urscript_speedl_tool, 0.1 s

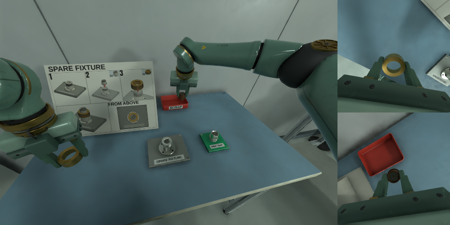R 66 282 486, 3 94 34, 100 0 -10, 29. L -260 282 157, 0 100 0, 86 0 51, 49. Base. Camera 401, 0 64 77, 100 0 0

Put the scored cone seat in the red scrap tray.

speedl(in_tool([0.176, -0.062, 0.121, 0.00, 0.00, 0.00]), a=5) # right
rq_move(210) # right
speedl(in_tool([0.000, 0.000, 0.000, 0.00, 0.00, 0.00]), a=5) # left
rq_move(164) # left
set_base([0.000, 0.000, 0.00])
